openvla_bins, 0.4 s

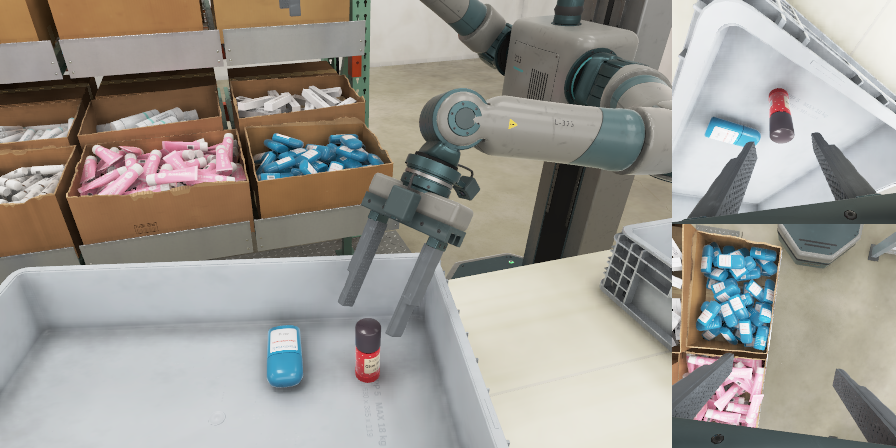R -109 -510 1146, 2 86 52, 26 49 -83, 128. L 45 111 622, -38 92 9, 70 35 -62, 71. Camera 1347, -2 -86 -51

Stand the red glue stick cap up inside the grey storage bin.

128 128 128 128 128 128 255 159 69 128 128 128 129 231
